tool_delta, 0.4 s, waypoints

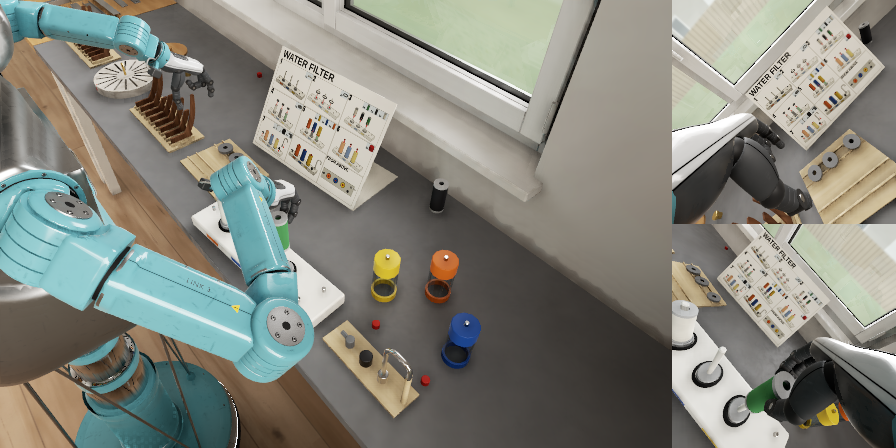R -119 748 705, -2 100 -1, 58 2 82, 31, tips 16 23 124, 24 69 125, 6 69 125. L -364 714 1113, 0 100 0, -77 0 -64, 50, tips 15 -2 124, 15 -90 125, 6 -44 74. Base. Camera 948, 0 73 68, 100 0 0

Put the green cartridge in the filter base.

R500500511500500500485t501515497i500491498m500493498 L500500500500500500501i500500500m500500500 B500500500
